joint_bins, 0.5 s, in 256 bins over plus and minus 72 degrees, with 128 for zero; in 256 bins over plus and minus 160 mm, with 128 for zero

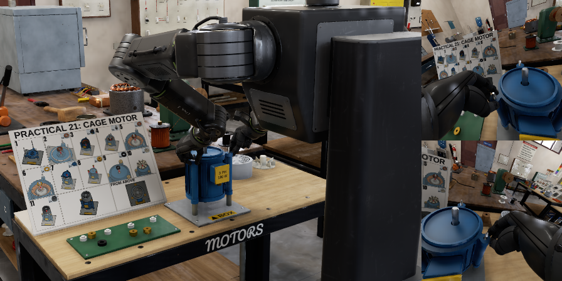R joints 44 45 -72 104 11 -59 107, 556 -157 934, 25 36 -90, 89 -45 7, 0, tips 7 41 100, 19 48 106, 5 46 104, -9 36 47, -18 35 43. L joints 85 9 -126 92 -152 66 -26, 553 -20 935, 27 -35 -90, -87 -49 -7, 6, tips 12 -30 103, 21 -50 105, 4 -47 103, -9 -36 47, -18 -35 43. Torso joints 841. Base. Camera -714 757 1412, 80 -53 -27, -55 -83 -1

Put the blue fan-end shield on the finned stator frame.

128 128 128 128 128 128 128 21 125 116 131 129 138 130 128 135 129 128 128 128 128 128 128 128 128 128 128 128 128 128 45 126 141 132 130 118 130 128 120 130 128 128 128 128 128 128 128 128 128 128
